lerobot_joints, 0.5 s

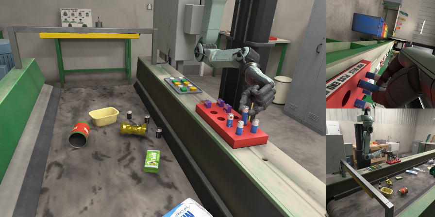R joints -91 -15 119 -34 -41 -35, 194 472 282, 78 40 -47, -44 90 4, 2, tips 20 41 149, 21 70 150, 8 54 76, -14 52 67. Torso joints 748. Base. Camera 681 1051 590, -30 -86 -41, -95 30 5
{"j1.pos": -90.7, "j2.pos": -14.8, "j3.pos": 118.5, "j4.pos": -34.2, "j5.pos": -41.5, "j6.pos": -34.7, "grip.pos": 2, "thumb_x.pos": 20.0, "thumb_y.pos": 40.6, "thumb_z.pos": 148.5, "index_x.pos": 21.4, "index_y.pos": 70.0, "index_z.pos": 150.0, "middle_x.pos": 7.9, "middle_y.pos": 54.0, "middle_z.pos": 76.0, "ring_x.pos": -13.5, "ring_y.pos": 51.7, "ring_z.pos": 67.2, "t1.pos": 747.7, "forward.pos": 0.0, "left.pos": 0.0, "turn_left.pos": 0.0}

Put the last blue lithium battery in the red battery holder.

{"j1.pos": -90.3, "j2.pos": -14.5, "j3.pos": 117.9, "j4.pos": -33.7, "j5.pos": -41.3, "j6.pos": -35.2, "grip.pos": 0, "thumb_x.pos": 22.3, "thumb_y.pos": 58.4, "thumb_z.pos": 142.6, "index_x.pos": 24.2, "index_y.pos": 53.1, "index_z.pos": 143.7, "middle_x.pos": 7.8, "middle_y.pos": 54.0, "middle_z.pos": 75.8, "ring_x.pos": -13.5, "ring_y.pos": 51.8, "ring_z.pos": 67.1, "t1.pos": 747.7, "forward.pos": 0.0, "left.pos": 0.0, "turn_left.pos": 0.0}
